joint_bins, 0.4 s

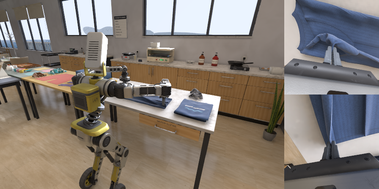R joints 93 62 -100 87 -88 83 -65, 477 -373 866, 0 0 -100, 100 0 0, 3. L joints 96 21 -97 63 -83 89 42, 562 131 920, 0 0 -100, 0 -100 0, 4. Torso joints 350. Base. Camera -684 -803 1448, 81 46 -37, 50 -87 1

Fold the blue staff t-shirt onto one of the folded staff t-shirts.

127 136 128 140 126 126 132 4 127 144 126 166 125 122 150 3 128 128 128 128
